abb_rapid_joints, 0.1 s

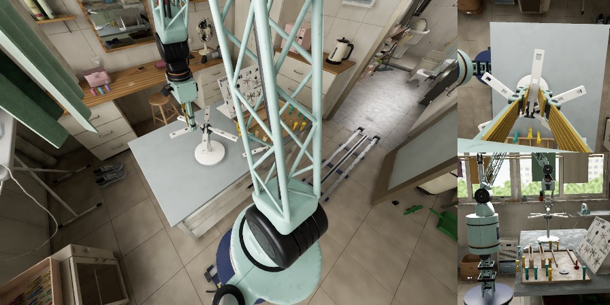R joints 6 23 124 2 34 -91, 609 -51 1122, -1 2 -100, 99 -11 -1, 25. Torso joints 221. Base. Camera 39 163 1643, 48 -38 -79, -62 -78 0
MoveAbsJ [5.7,22.8,124.4,1.9,33.6,-90.8], vmax, fine, tool0;
g_MoveTo 24.6;
Set_torso [221.1];
Set_base [0.0,0.0,0.0];

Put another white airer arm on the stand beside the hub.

MoveAbsJ [5.4,23.0,125.2,1.2,32.0,-89.7], vmax, fine, tool0;
g_MoveTo 0.0;
Set_base [0.0,0.1,0.0];
